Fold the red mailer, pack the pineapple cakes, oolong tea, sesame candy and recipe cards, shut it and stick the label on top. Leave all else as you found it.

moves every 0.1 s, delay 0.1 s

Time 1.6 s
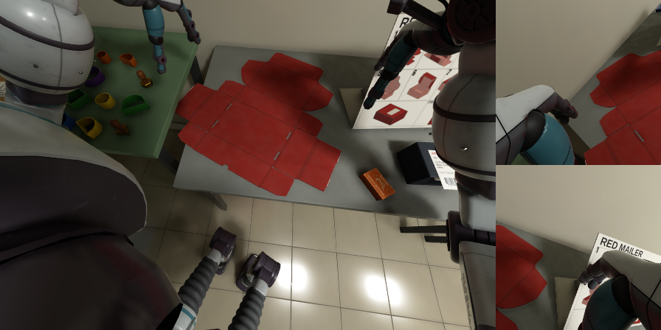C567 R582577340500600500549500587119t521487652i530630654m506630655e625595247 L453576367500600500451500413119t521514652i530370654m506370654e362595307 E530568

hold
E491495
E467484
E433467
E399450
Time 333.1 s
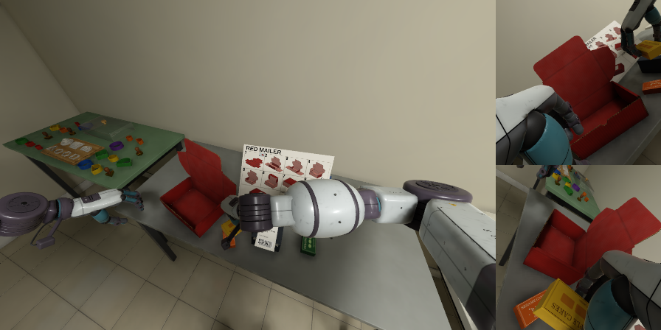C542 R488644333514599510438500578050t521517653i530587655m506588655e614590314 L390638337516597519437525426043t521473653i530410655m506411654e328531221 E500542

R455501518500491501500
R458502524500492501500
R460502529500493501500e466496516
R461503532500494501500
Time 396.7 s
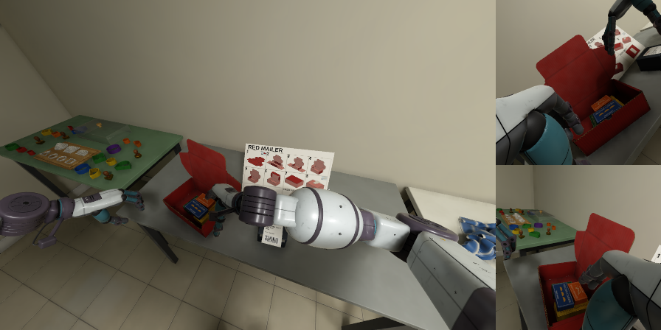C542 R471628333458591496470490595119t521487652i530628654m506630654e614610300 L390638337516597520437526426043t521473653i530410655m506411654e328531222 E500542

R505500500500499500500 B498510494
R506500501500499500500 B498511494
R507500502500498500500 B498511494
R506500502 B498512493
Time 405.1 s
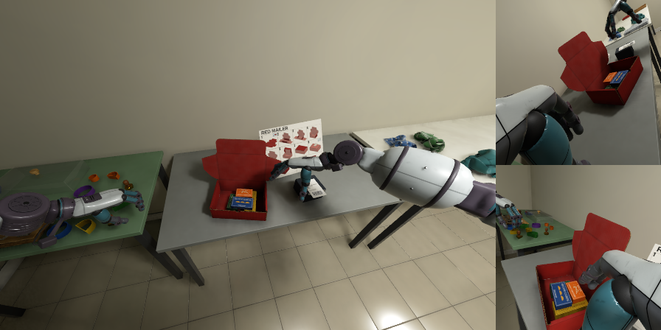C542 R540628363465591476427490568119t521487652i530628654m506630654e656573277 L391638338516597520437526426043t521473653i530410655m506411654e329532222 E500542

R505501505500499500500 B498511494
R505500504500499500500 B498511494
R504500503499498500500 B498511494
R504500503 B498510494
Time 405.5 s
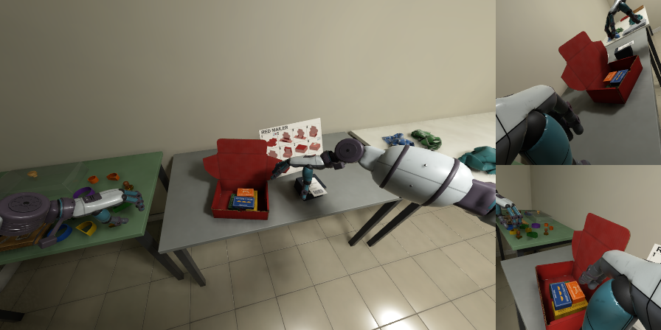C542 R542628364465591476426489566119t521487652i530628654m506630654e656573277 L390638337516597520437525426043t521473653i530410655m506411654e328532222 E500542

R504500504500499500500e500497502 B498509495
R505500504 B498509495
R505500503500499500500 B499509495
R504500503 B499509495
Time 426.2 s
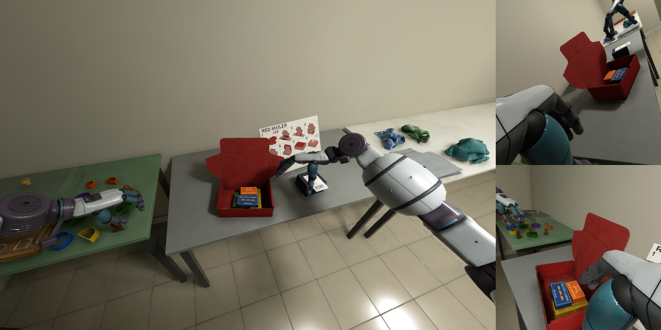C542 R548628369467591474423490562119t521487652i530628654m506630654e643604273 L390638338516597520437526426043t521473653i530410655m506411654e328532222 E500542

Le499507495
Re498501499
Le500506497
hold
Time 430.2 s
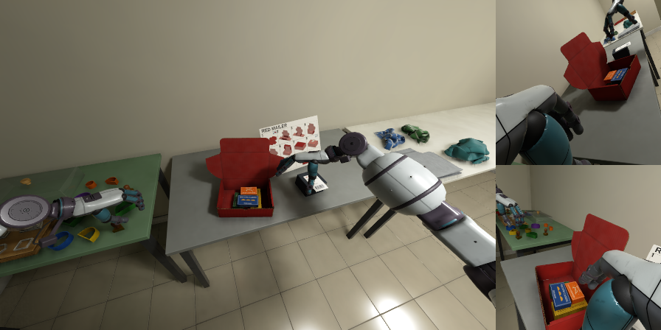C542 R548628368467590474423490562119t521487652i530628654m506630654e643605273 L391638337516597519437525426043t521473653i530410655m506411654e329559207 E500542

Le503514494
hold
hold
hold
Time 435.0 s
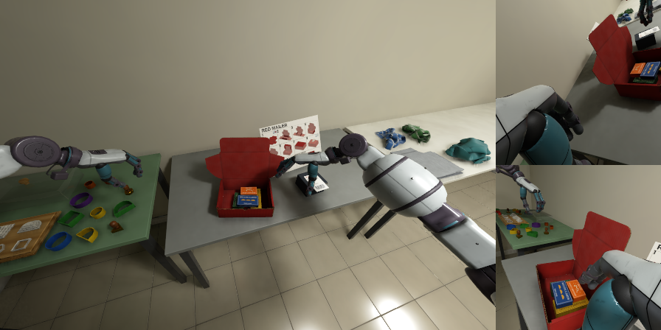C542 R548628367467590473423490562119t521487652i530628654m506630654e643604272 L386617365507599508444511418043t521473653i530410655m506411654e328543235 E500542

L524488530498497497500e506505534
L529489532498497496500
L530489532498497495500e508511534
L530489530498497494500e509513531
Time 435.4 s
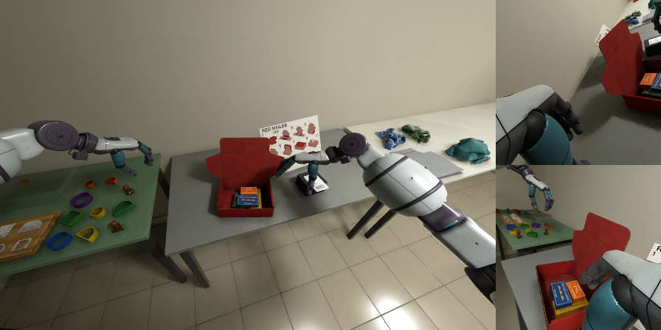C542 R548628368467591474423490562119t521487652i530628654m506630654e643605272 L396611378511599506448511415043t521473653i530410655m506411654e331544251 E500542

L529494526498497494500e509516529
L531495524498497493500e510517529
L530495522498496492500e510519526
L531493522498496492500e511520524
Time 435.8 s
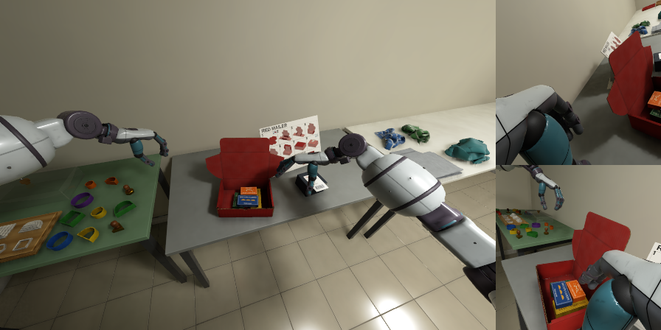C542 R548629368467590473422490562119t521487652i530628654m506630654e642605273 L408609387519598503452512413043t521473653i530410655m506411654e334550261 E500542

L529498520497495491500e512523523
L529499519497495490500e512526521
L526499517496495490500e512527518
L524501516496495490500e513529516
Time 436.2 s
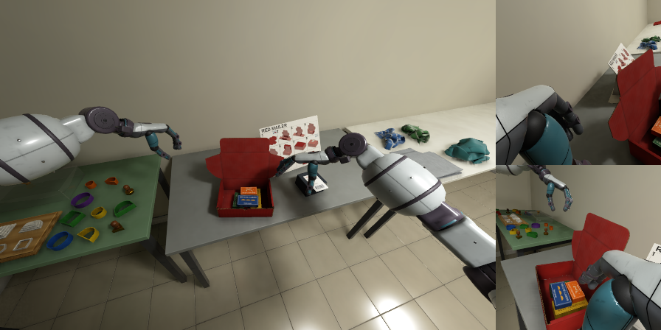C542 R548628369467591474423490562119t521487652i530628654m506630654e642605273 L422608396534594499461513409043t521473653i530410655m506411654e340562272 E500542

L521500515496494489500e513529513
L519503513495494489500e513530511
L517505511495493489500e513531509
L515505511495493489500e514530507
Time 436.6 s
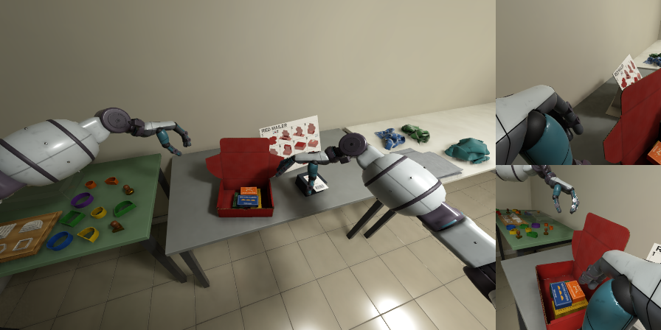C542 R548628369467591474423490562119t521487652i530628654m506630654e642605273 L429608401546589496469512406043t521473653i530410655m506411654e345571277 E500542

L511505510495493489500e514529505
L508507508495494489500e513529503
L506509507494494490500e513530501
L504508507494493490500e512528500
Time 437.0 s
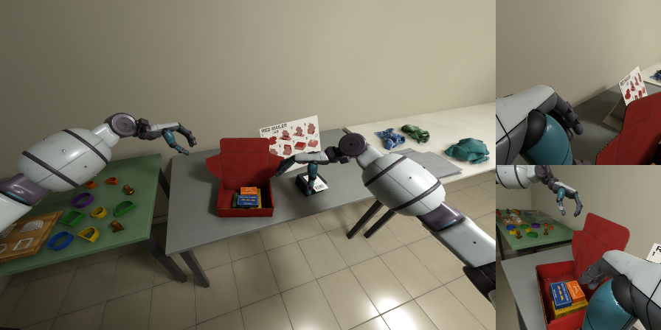C542 R548629369467590474423490562119t521487652i530628654m506630654e642605273 L435611405561579494481507402043t521473653i530410655m506411654e352587279 E500542

L502508506494493491500e512526498
L500510504495494491500e511525497
L499509504495494491500e511523496
L497511503495494492500e510521495
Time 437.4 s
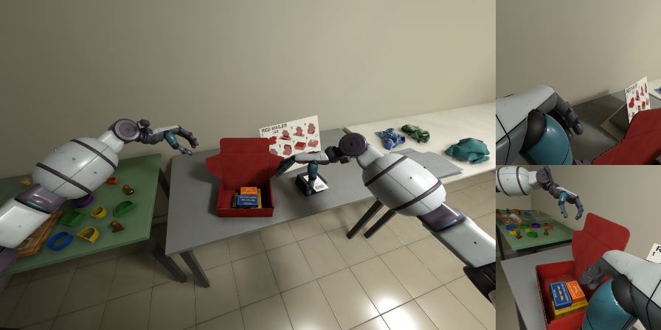C542 R548628369467591474423490562119t521487652i530628654m506630654e642605273 L435614407572569494491501400043t521473653i530410655m506411654e356597278 E500542

L497510502495495493500e509519495
L496510501496495494500e508517495
L497509501496495494500e507515495
L497508501497496495500e506513496
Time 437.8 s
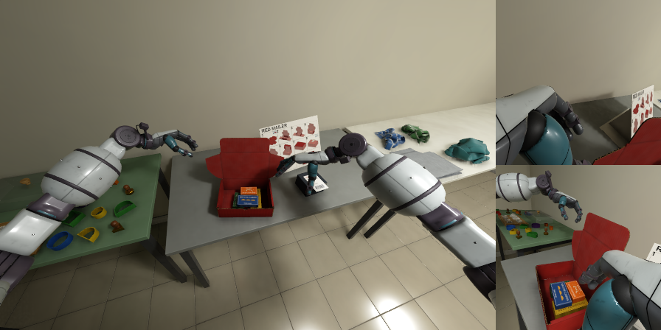C542 R548628369467591474423490562119t521487652i530628654m506630654e642605273 L434617408578563495497496400043t521473653i530410655m506411654e359603277 E500542

L496507501497497496500
L497506500497498497500e505509497
L497503500498498497500
L499504500
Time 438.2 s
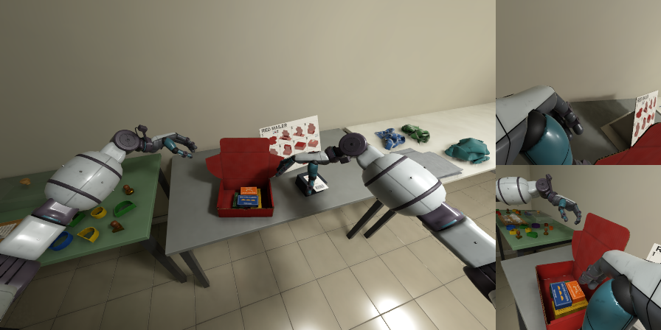C542 R548628369467591474423489562119t521487652i530628654m506630654e642605273 L433619408581558496501492400043t521473653i530410655m506411654e361607275 E500542

L499502500
hold
hold
hold
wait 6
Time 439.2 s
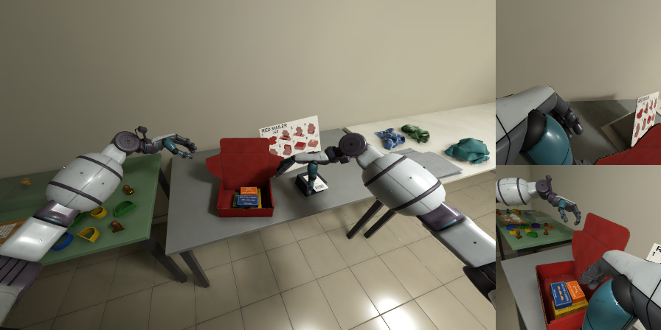C542 R548628369467591474423490562119t521487652i530628654m506630654e642605273 L433620408582557496501491400043t521473653i530410655m506411654e362608275 E500542

hold
R500492508498506502500t500508502i500498501m500498500
R500483516495511504500t500511502i500495501m500495500
R499477521494514505500t500514501i500492500m500491500
R498478521494514506500t500512500i500490500m500490500
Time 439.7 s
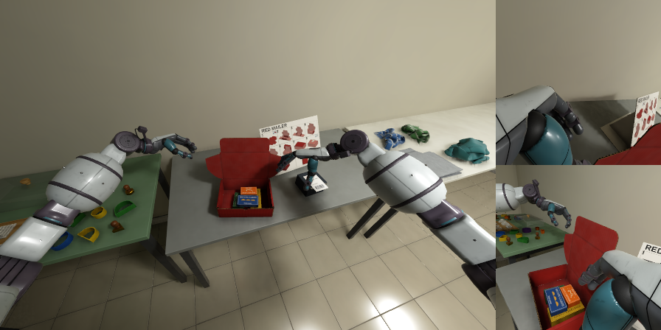C542 R547623374459587473431490572106t522497654i530622655m506625654e642604275 L433620408582557496501491400043t521473653i530410655m506411654e362608275 E500542

R498479520494514506500t500510500i500490499m500489500
R499479519494514505500t500510500i500490500m500489500
R499479519494514505500t500511500i500490500m500489500
R499478519494514505500t500511500i500490500m500489500
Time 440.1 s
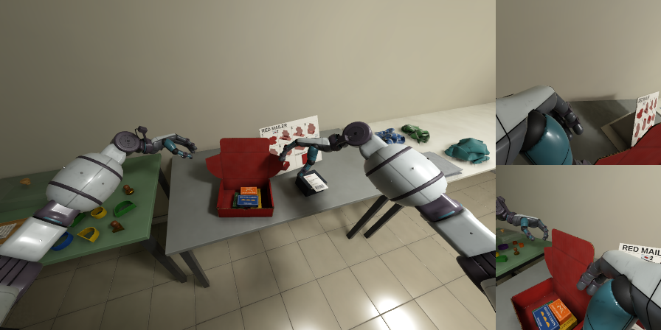C542 R546615381449582474446492584083t522509653i530611655m506613654e641603277 L433620408582557496501491400043t521473653i530410655m506411654e362608275 E500542

R499480518494514506500t500511500i500489500m500489500
R498480519495514506500t500510500i500489500m500489500
R497481519495513505500t500508500i500489500m500489500
R494482520495513504500t500508500i500489500m500489500
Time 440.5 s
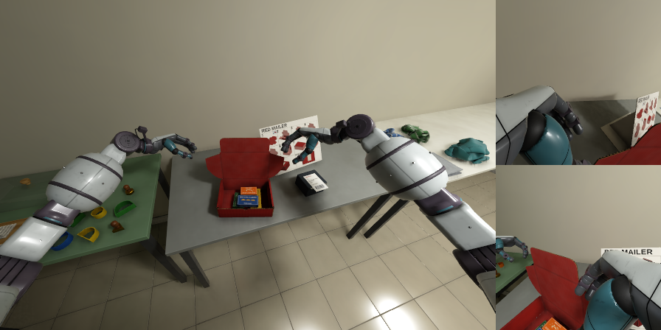C542 R545606389438576479464496593057t521521653i530597655m506600654e640602280 L433620408582557496501491400043t521473653i530410655m506411654e362608275 E500542

R492486521495512504500t500507500i500495500m500489500
R489489522496511504500t500502500i500495500m500495500
R487491522496510504500t500502500i500497500m500496500e490498515
R485492522496510504500t500502500i500496500m500499500
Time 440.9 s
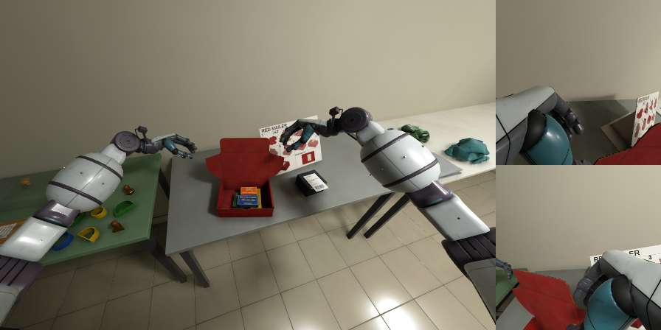C542 R542600398431570484479502598041t522528653i530589655m506589654e637601285 L433620408582557496501491400043t521473653i530410655m506411654e362608275 E500542

R484494522497510503500t499500500i500499500
R483496521497509503500t500502500i500498500m500499500
R483497518497508503500t500501500i500501500
R483499515497507502500t500501500
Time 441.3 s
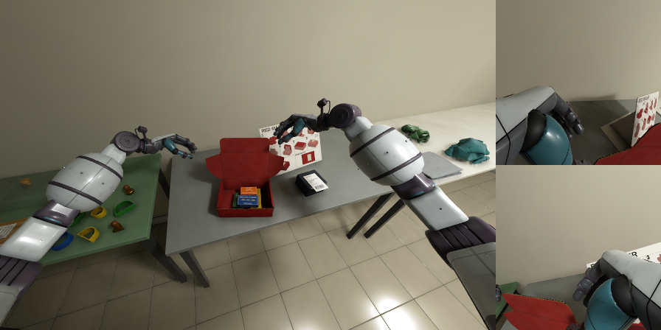C542 R534597408425565490493507599037t521529653i530586655m506587654e630602293 L433620408582557496501491400043t521473653i530410655m506411654e362608275 E500542

R484503511498505501500i500501500
R484505508499503501500
R485509504500502501500
R485510501
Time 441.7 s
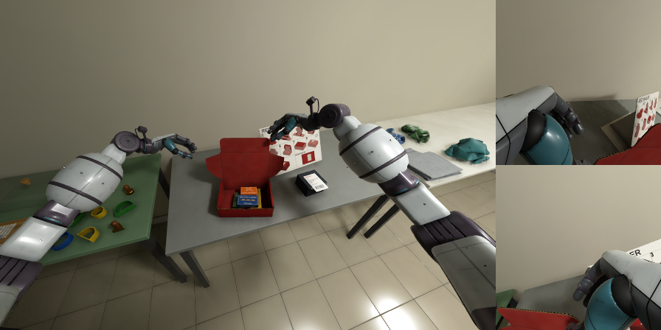C542 R528599412424564492497509600037t521529653i530587655m506587654e626603296 L433620408582557496501491400043t521473653i530410655m506411654e362608275 E500542

R485512499
R486511499
R487510499
R488509498
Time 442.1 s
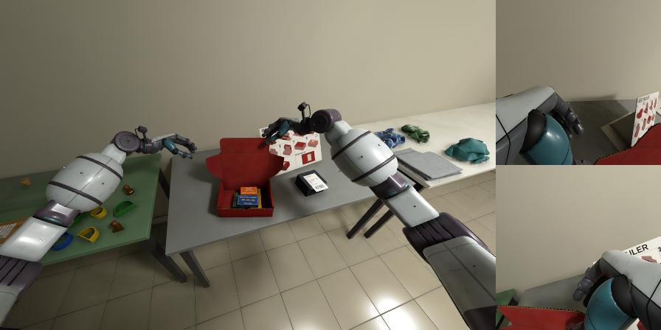C542 R522604412423564493498509600037t521529653i530587655m506587654e622606297 L433620408582557496501491400043t521473653i530410655m506411654e362608275 E500542

hold
R498502499
hold
hold
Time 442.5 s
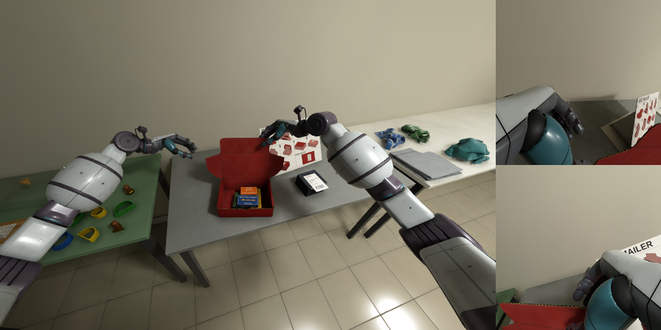C542 R520605411423564493498509600037t521529653i530587655m506587654e621607297 L433620408582557496501491400043t521473653i530410655m506411654e362608275 E500542

Rt500502500i500498500m500498500
Rt500506500i500495500m500495500
Ri500495500
Rt500505500i500494500m500495500
Rt500505500i500494500m500495500
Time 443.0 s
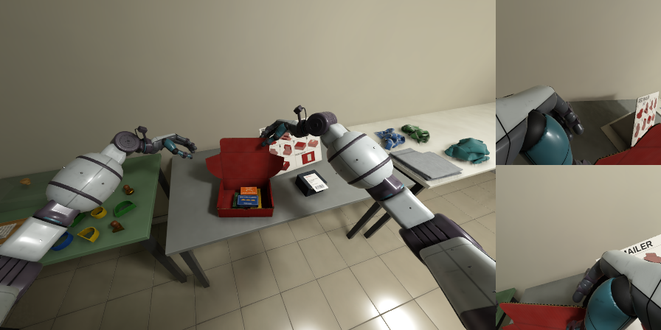C542 R520605411423564493498509600029t521534653i530583655m506583654e621607297 L433620408582557496501491400043t521473653i530410655m506411654e362608275 E500542

Rt500505500i500494500m500495500
Rt500505500i500494500m500495500
Rt500505500i500494500m500495500
Rt500505500i500494500m500495500
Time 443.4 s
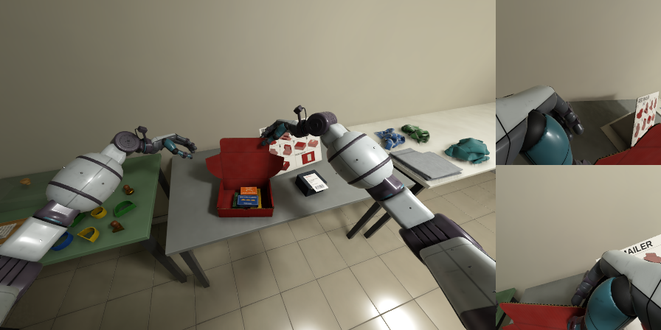C542 R520605411423564493498509600017t522540653i530576655m506577654e621607297 L433620408582557496501491400043t521473653i530410655m506411654e362608275 E500542

Rt500505500i500494500m500495500
Rt500505500i500494500m500495500
Rt500505500i500494500m500495500
Rt500505500m500495500
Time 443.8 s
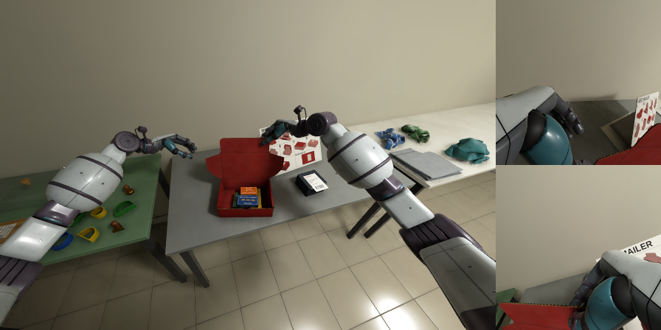C542 R520605411423564493498509600004t522545654i530569655m506571655e621607297 L433620408582557496501491400043t521473653i530410655m506411654e362608275 E500542

Rt500501499m500498500
Rt500509497i500493497m500498499
Rt502518493i500487494m500496497
Rt502525490i499484493m500494496
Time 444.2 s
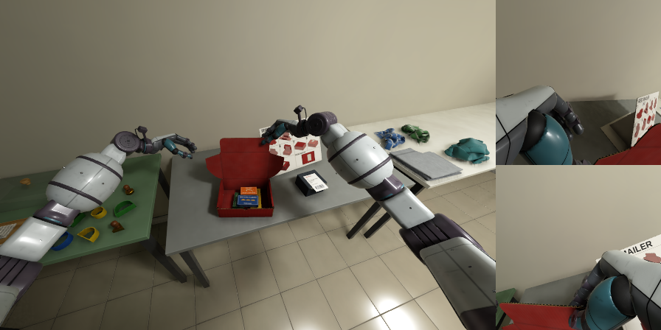C542 R520605411423564493498509600000t522546654i530566655m506567655e621607297 L433620408582557496501491400043t521473653i530410655m506411654e362608275 E500542

hold
Rt502523491i499484493
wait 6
R501499498503500500500
R501499496506500500500
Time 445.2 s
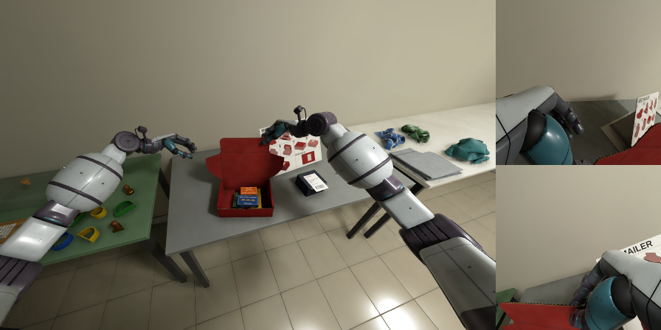C542 R520605411423564493498509600000t522548653i531566655m505567653e621607297 L433620408582557496501491400043t521473653i530410655m506411654e362608275 E500542

R500499494509500500500
R500499493512500500500
R500500492513500501500
R500501491514500501500
